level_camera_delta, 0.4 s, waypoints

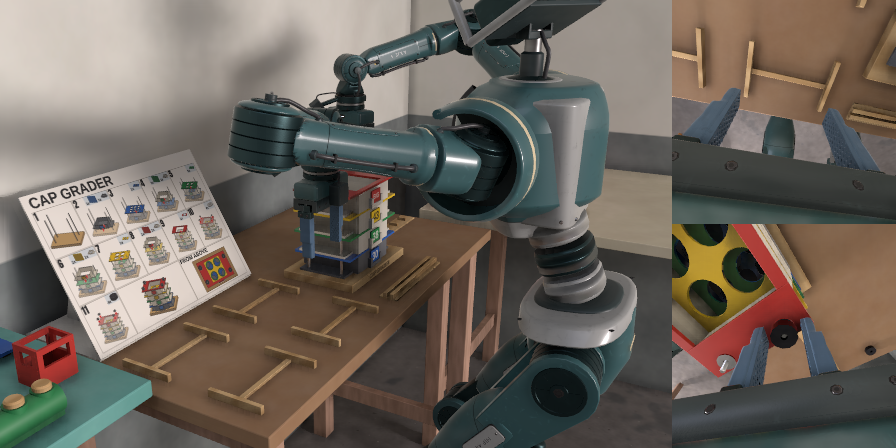R 31 367 1522, 0 100 0, -64 0 77, 34. L -26 422 1137, 0 100 0, 50 0 87, 84. Base. Camera 584, 0 32 95, 100 0 0

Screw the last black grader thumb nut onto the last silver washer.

R505465524500485500505 L500500500
